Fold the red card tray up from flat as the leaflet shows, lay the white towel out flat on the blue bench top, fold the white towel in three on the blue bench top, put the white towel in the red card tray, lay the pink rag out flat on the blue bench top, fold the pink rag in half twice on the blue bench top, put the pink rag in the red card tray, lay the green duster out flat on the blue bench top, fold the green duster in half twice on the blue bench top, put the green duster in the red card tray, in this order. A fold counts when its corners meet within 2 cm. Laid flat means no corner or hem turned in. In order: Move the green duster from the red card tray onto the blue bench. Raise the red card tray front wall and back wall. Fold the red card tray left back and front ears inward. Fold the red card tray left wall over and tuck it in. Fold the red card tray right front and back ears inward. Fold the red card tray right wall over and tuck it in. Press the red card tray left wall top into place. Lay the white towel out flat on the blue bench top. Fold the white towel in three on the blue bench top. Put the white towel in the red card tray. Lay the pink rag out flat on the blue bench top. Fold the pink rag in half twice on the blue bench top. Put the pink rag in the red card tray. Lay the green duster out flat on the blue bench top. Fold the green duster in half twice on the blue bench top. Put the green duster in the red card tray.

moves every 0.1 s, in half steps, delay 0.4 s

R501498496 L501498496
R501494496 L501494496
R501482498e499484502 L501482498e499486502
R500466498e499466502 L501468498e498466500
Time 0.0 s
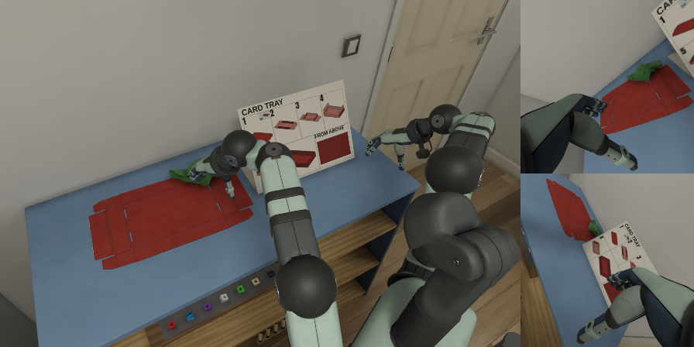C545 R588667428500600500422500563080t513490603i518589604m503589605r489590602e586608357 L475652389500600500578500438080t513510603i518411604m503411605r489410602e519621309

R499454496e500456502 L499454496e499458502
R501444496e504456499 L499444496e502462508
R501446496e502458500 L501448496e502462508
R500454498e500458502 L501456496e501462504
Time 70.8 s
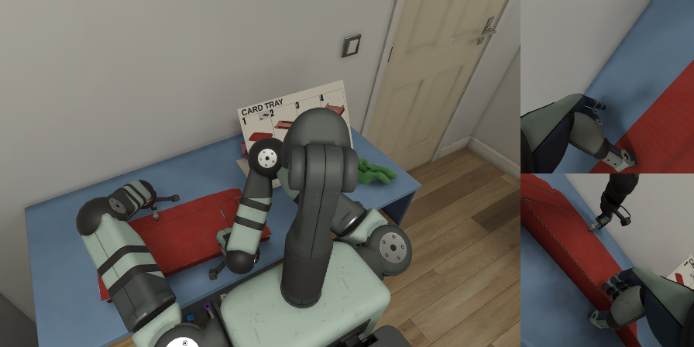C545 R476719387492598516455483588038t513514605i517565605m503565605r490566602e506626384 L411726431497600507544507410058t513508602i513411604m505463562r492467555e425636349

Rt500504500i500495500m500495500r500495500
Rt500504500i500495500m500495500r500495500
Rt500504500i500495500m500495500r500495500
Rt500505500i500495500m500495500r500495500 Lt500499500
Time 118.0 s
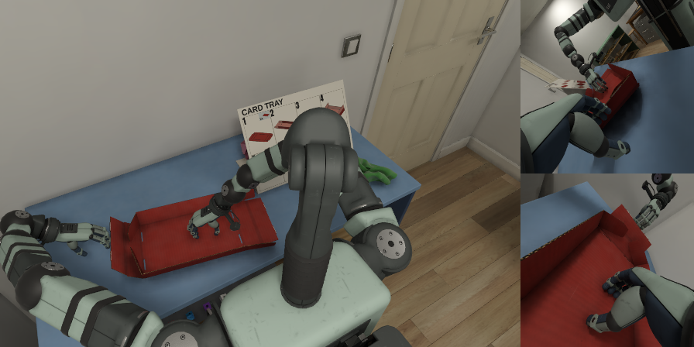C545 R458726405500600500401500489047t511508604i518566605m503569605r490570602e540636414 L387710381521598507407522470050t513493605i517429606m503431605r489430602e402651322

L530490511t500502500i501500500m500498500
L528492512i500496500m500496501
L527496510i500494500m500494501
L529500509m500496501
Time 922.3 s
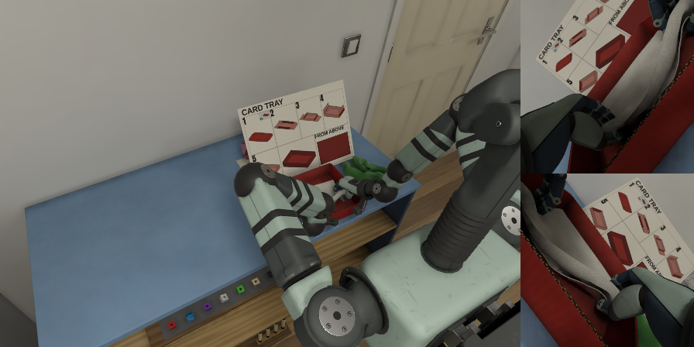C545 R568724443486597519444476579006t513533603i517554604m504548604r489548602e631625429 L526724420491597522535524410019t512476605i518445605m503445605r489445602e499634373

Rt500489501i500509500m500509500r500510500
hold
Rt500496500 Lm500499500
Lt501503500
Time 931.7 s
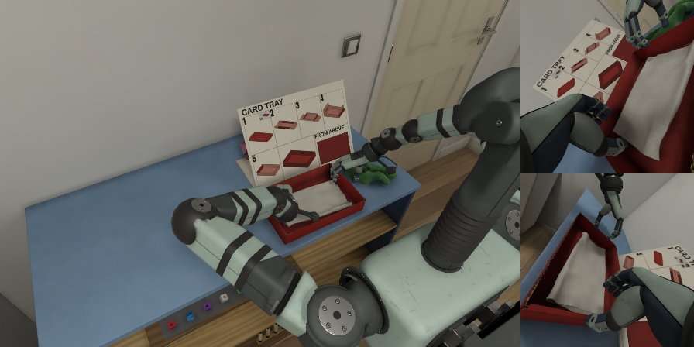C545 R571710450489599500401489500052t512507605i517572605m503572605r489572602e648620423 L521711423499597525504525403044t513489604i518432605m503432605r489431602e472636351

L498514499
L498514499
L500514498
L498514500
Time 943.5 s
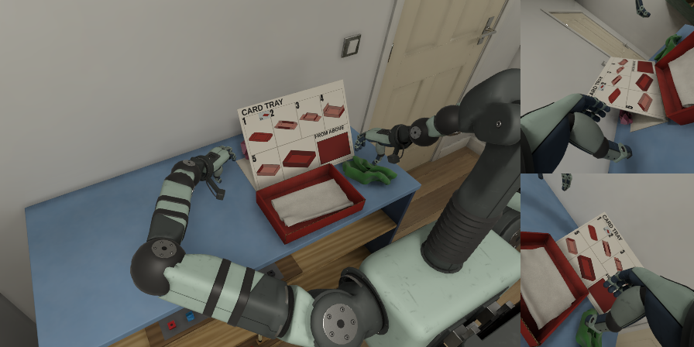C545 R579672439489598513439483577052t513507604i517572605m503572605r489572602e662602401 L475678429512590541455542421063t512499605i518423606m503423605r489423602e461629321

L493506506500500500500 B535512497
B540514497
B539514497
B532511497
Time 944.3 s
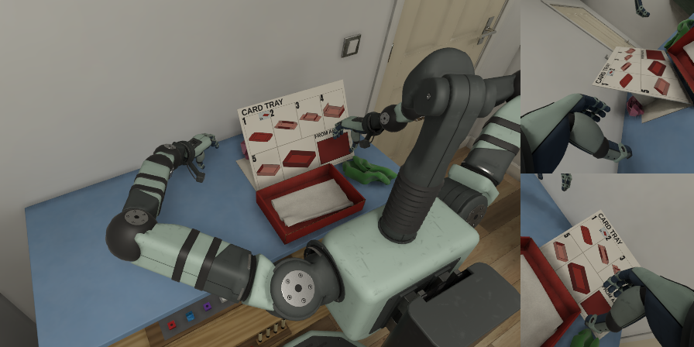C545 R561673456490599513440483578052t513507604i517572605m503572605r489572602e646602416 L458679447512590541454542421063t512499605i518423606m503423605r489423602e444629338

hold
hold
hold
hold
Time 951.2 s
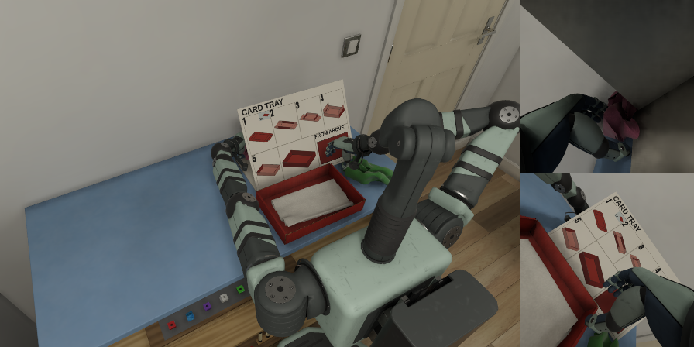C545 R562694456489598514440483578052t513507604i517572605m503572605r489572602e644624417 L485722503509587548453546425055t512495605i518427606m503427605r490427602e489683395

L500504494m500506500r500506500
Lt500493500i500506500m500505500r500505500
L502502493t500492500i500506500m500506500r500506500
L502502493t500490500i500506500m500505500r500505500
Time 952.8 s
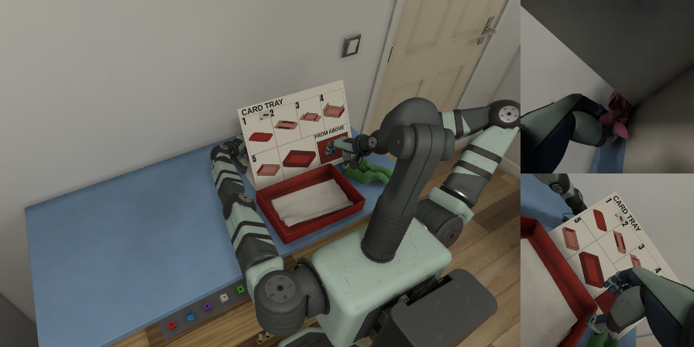C545 R562694456489598514440483578052t513507604i517572605m503572605r489572602e644623417 L485724503509587548454547425004t513470605i518454606m503452605r490452602e487683394

Lt501489497i498507498m500503499
Lt502481493i498511495m501505497
Lt503474489i498515493m501507496r500501500
Lt503474489i498516493
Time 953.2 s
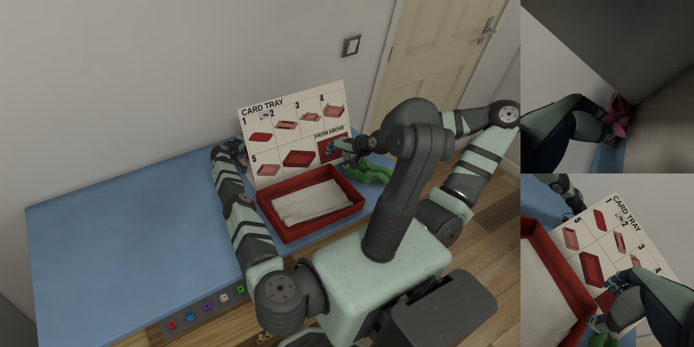C545 R562694456489598514440483578052t513507604i517572605m503572605r489572602e644623417 L485724503509587548454547425000t512469606i519456606m503457606r489459603e487683394

hold
hold
hold
L496492491
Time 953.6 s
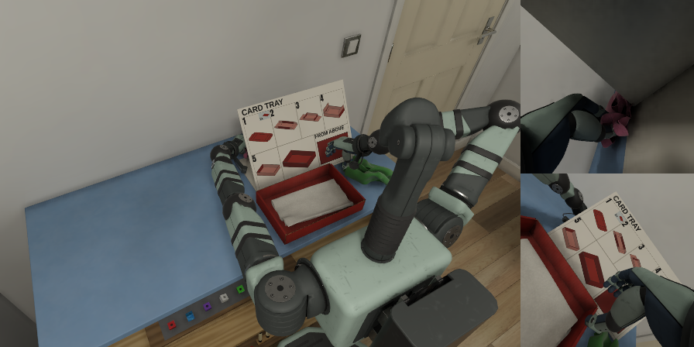C545 R562694456489598514440483578052t513507604i517572605m503572605r489572602e644623417 L485724503509587548454547425000t512468606i517456606m503457606r489462602e487683394

L488484486500498500500
L486480485
L488480486500498500500
L491480488500498500500
L491478490502498500500
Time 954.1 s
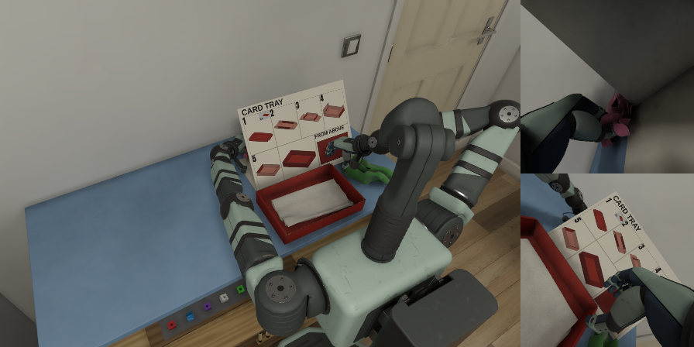C545 R562694457489598514440483578052t513507604i517572605m503572605r489572602e644623417 L484723502509587548454547424000t512468606i517456606m503457606r489462602e482680393

L489478490
L487476489500498500500
L480476486498494500500
L477474483500492498500
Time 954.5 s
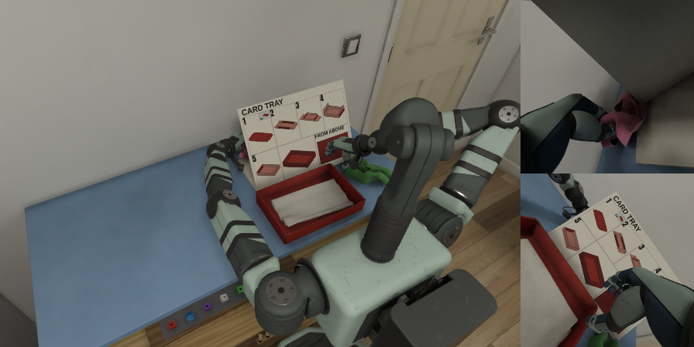C545 R562694456489598514440483578052t513507604i517572605m503572605r489572602e644623417 L481719500508587548455547424000t512468606i517456606m503457606r489462602e476675390

L474474480500492498500
L474472480500492498500
L472472480500492498500
L472476480500494498500
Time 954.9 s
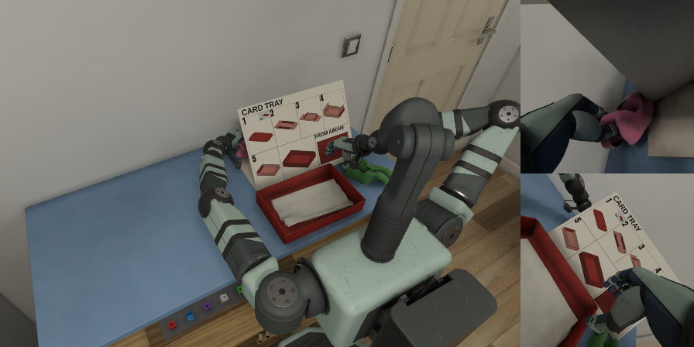C545 R562694456489598514440483578052t513507604i517572605m503572605r489572602e644623417 L477714498507587548459547422000t512468606i517456606m503457606r489462602e471670387

L472474478500492498500e477490481
L473474476500492498500
L471472476498492499500
L471472474498492499500
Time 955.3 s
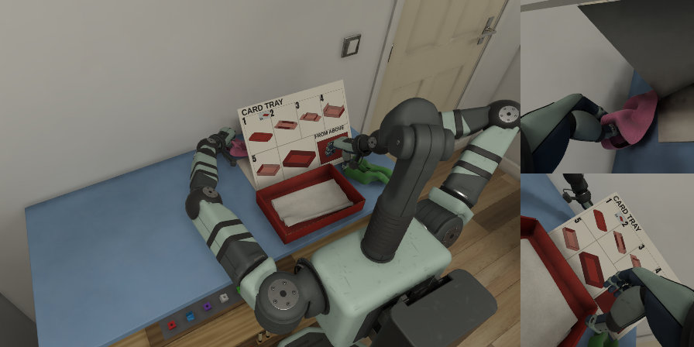C545 R562694456489598514440483578052t513507604i517572605m503572605r489572602e644623417 L471709495505587548464547420000t512468606i517456606m503457606r489462602e466664383

L470474472498492499500
L469474469497492497500
L471474468497492497500
L471474468498492499500
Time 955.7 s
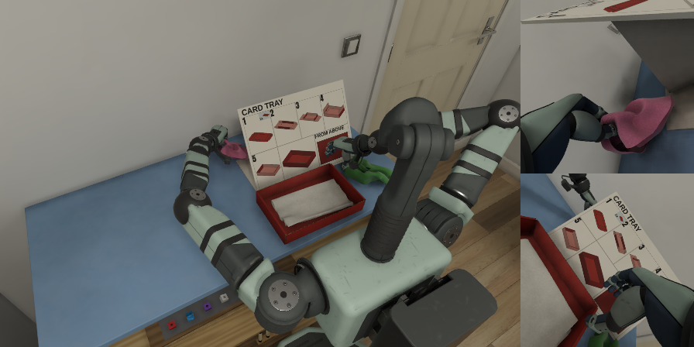C545 R562694456489598514440483578052t513507604i517572605m503572605r489572602e644623417 L465703490503588548470546417000t512468606i517456606m503457606r489462602e460660377

L471472468498492499500
L471472468498494499500
L471474468498494499500
L472476470498492499500
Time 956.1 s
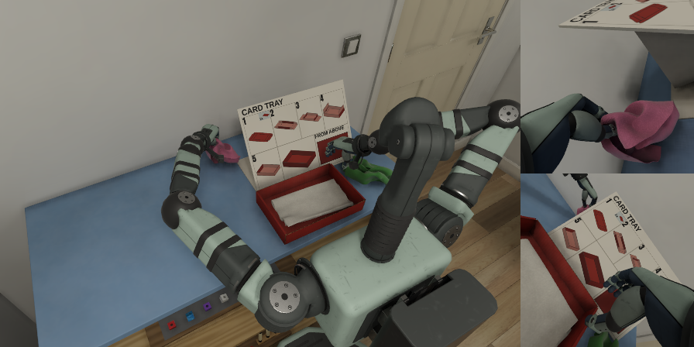C545 R562694456489598514440483578052t513507604i517572605m503572605r489572602e644623417 L458698484502589546476545414000t512468606i517456606m503457606r489462602e456656370

L483484480
hold
hold
hold
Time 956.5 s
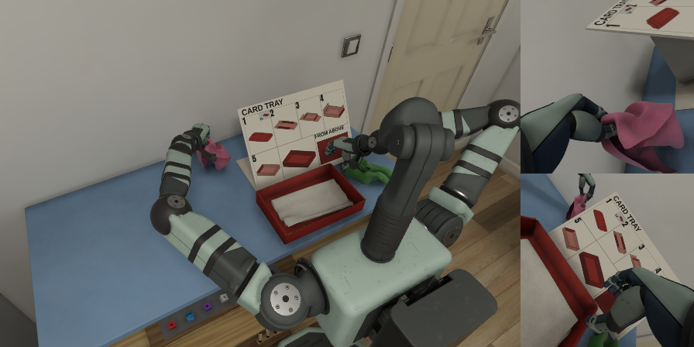C545 R562694456489598514440483578052t513507604i517572605m503572605r489572602e644623417 L452692477501589545481544412000t512468606i517456606m503457606r489462602e452651364

hold
hold
L499498496
hold
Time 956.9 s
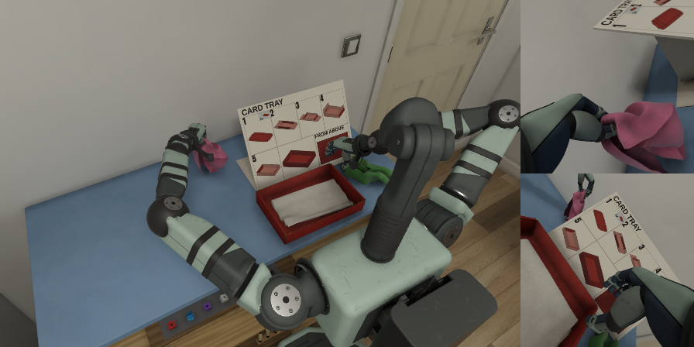C545 R562694456489598514440483578052t513507604i517572605m503572605r489572602e644623417 L451692476500590544482544412000t512468606i517456606m503457606r489462602e452651363

hold
L501498498
hold
hold
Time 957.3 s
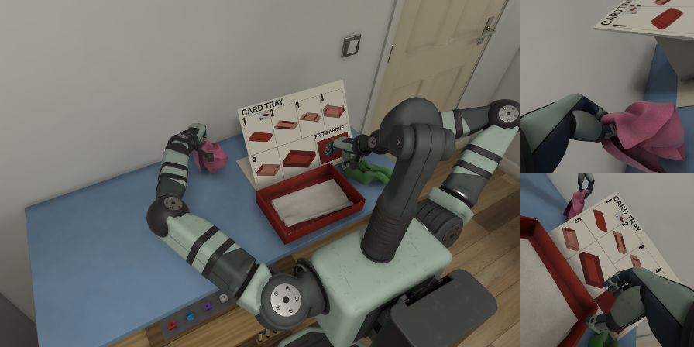C545 R562694456489598514440483578052t513507604i517572605m503572605r489572602e644623417 L451692476500590544481544412000t512468606i517456606m503457606r489462602e452651363

hold
hold
hold
hold
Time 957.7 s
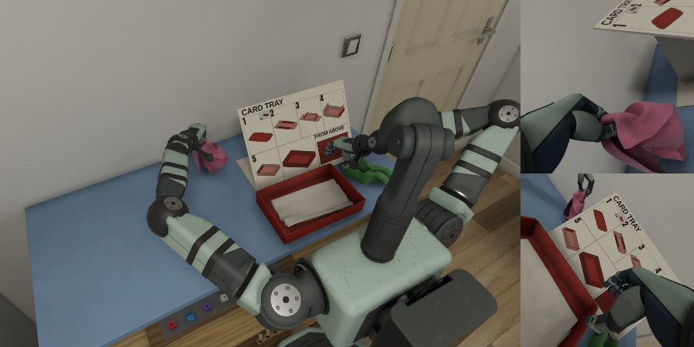C545 R562694456489598514440483578052t513507604i517572605m503572605r489572602e644623417 L451692476500590544481544412000t512468606i517456606m503457606r489462602e452651363

hold
hold
L504484483500498498500
L508470467498496499500
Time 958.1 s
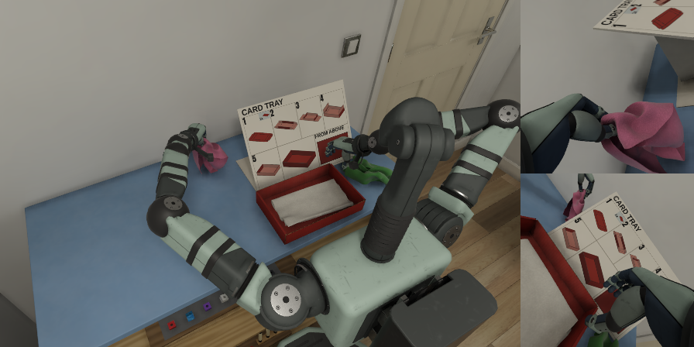C545 R562694456489598514440483578052t513507604i517572605m503572605r489572602e644623417 L451692476500590544481544412000t512468606i517456606m503457606r489462602e452651363

L511462460498494499500
L511462460498496499500
L511464460498496499500
L511466462496496499500
L514466464498494499500
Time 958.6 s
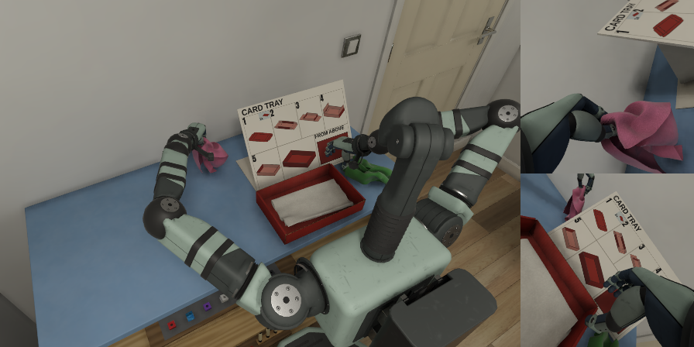C545 R562694456489598514440483578052t513507604i517572605m503572605r489572602e644623417 L452688472500590543484543411000t512468606i517456606m503457606r489462602e450647358

L517464463498494499500e497486472
L521464462497496497500
L521466462497494497500
L523468461497494497500
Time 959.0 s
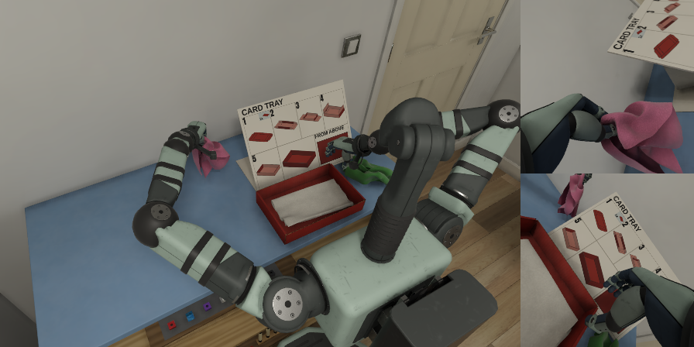C545 R562694456489598514440483578052t513507604i517572605m503572605r489572602e644623417 L454680464500591542487541410000t512468606i517456606m503457606r489462602e449642350

L525470461497494497500
L527470460497494497500
L528470462497494497500
L526470463498492499500
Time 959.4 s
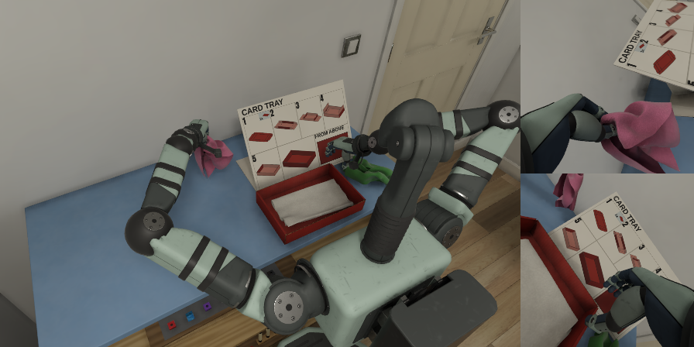C545 R562694456489598514440483578052t513507604i517572605m503572605r489572602e644624417 L458673456500592540492540409000t512468606i517456606m503457606r489462602e448638343

L524472465498494499500
L517482477498496499500
hold
hold
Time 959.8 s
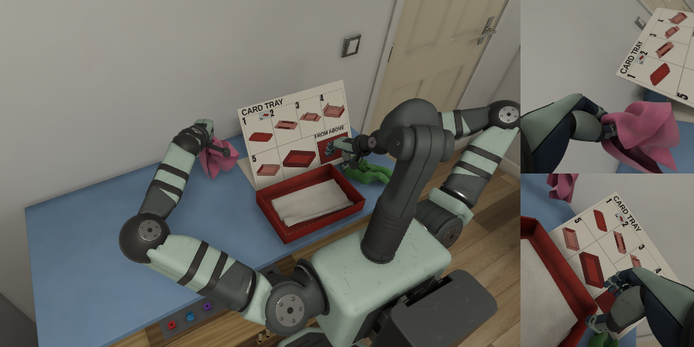C545 R562694456489598514440483578052t513507604i517572605m503572605r489572602e644624417 L464667448500592538498538408000t512468606i517456606m503458606r489462602e449634337

hold
hold
hold
R501498498
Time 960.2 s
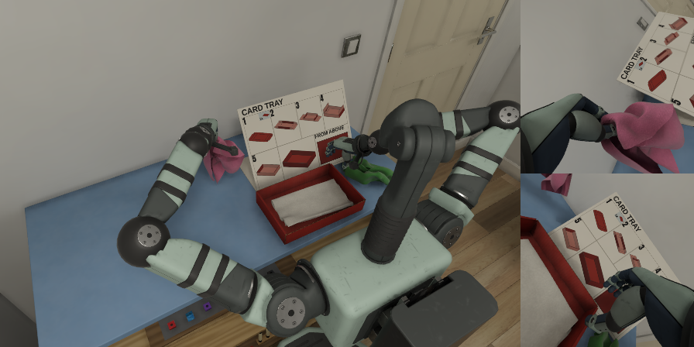C545 R562694456489598514440483578052t513507604i517572605m503572605r489572602e644624417 L467664444500593537501537407000t512468606i517456606m503458606r489462602e450633336

R501490498e499492502 L501490498e497496505
R500476498e497478503 L500476498e497482505
R500462498e498464500 L500460498e499466504
R501450498e500458498 L501450498e503456503
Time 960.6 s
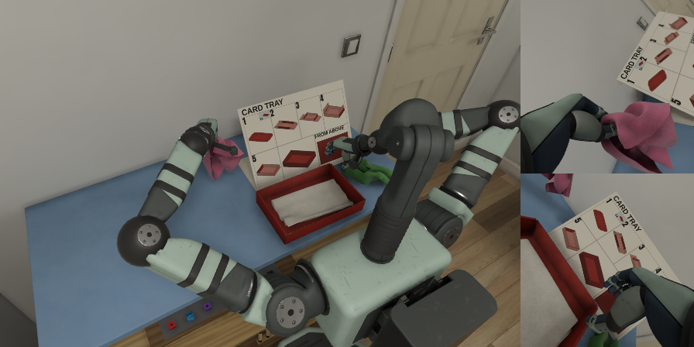C545 R562694456489598514440483578052t513507604i517572605m503572605r489572602e644624417 L466664444500593537501537407000t512468606i517456606m503458606r489462602e450633336

R501448498e500456498 L501448498e503454503
R501454498e498458500 L501454498e500458502
R502460500e498458500 L501458498e500460502
R502462500e499460502 L501462498e500462502
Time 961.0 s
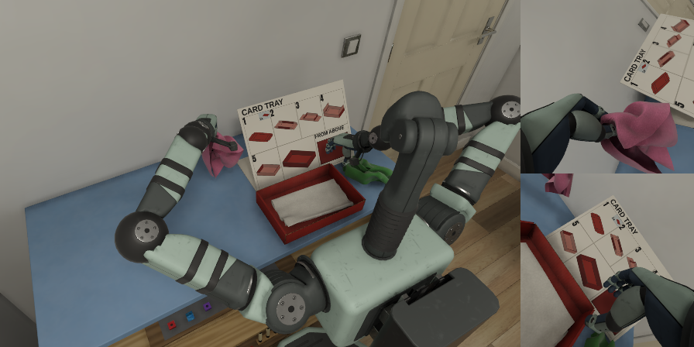C545 R561687456489598514440483578052t513507604i517572605m503572605r489572602e645617417 L466658444500593537501537407000t512468606i517456606m503458606r489462602e450626336

R501462498e497460503 L501460498e499462502
R501466496e496462507 L501466498e499464502
R501480498e496472509 L500480498e497474503
hold
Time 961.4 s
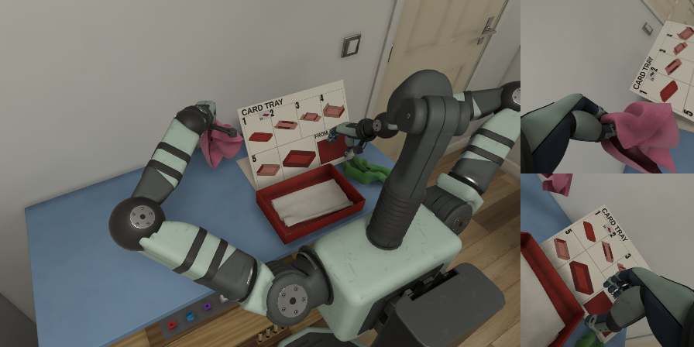C545 R562677456489598514440483578052t513507604i517572605m503572605r489572602e645607416 L466648444500593537500537407000t512468606i517456606m503458606r489462602e450617336

hold
R500498498
hold
hold
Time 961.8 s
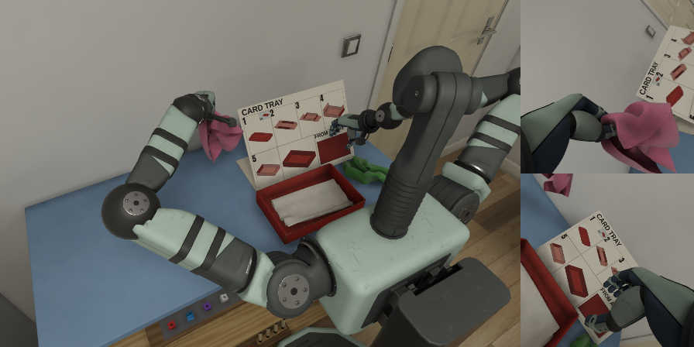C545 R562672456489598514440483578052t513507604i517572605m503572605r489572602e644602417 L466642444500593537501537407000t512468606i517456606m503458606r489462602e449612336

B500501500
B496508500
B490519500
B483531500
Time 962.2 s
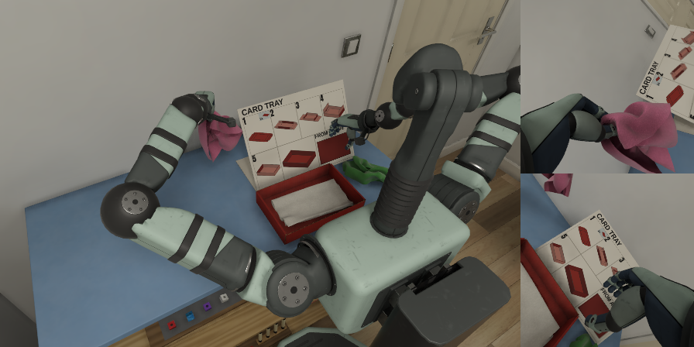C545 R562672456489598514440483578052t513507604i517572605m503572605r489572602e644602417 L466642444500593537501537407000t512468606i517456606m503458606r489462602e449612336

B478542499
B474550499
B473553500
B473552500
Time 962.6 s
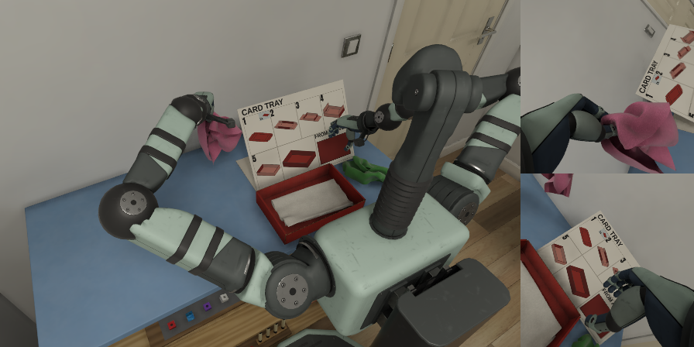C545 R559673453489599513440483578052t513507604i517572605m503572605r489572602e639601410 L464642441499593537500537407000t512468606i517456606m503458606r489462602e445612329

B475549499
L508500506 B478543499
B483533500
B488522500
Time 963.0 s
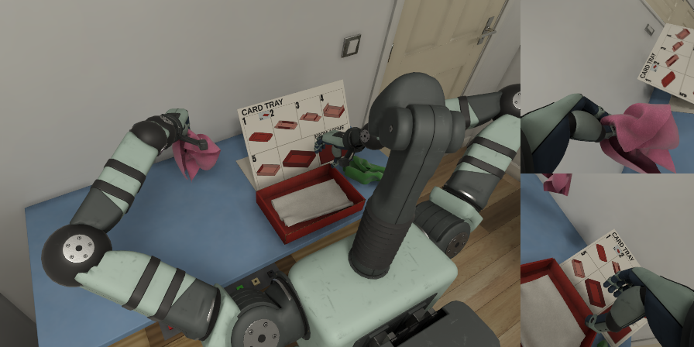C545 R544671430490598514440482578052t513507604i517572605m503572605r489572602e625602389 L448642418500593538501538407000t511468606i517456606m503458606r489462602e430612308

B495510500
hold
hold
hold
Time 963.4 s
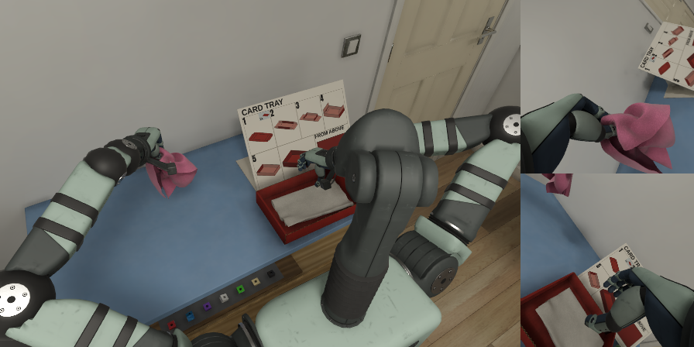C545 R533672415490598514440483578052t513507604i517572605m503572605r489572602e616602375 L437642403500593538500538407000t512468606i517456606m503458606r489462602e421612295

hold
hold
hold
hold
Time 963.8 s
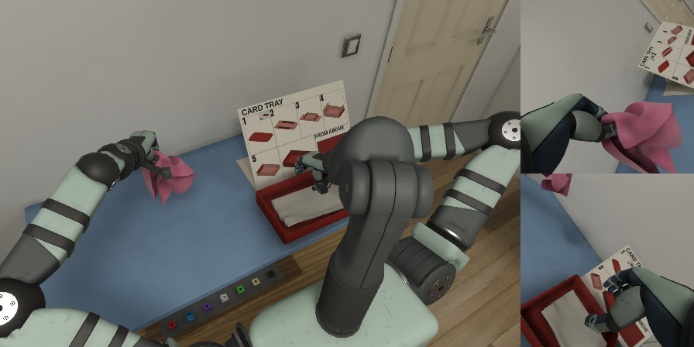C545 R533672415489599513441483579052t513507604i517572605m503572605r489572602e615602375 L438643403500593537500537407000t512468606i517456606m503458606r489462602e420612295

hold
hold
L501498498
hold
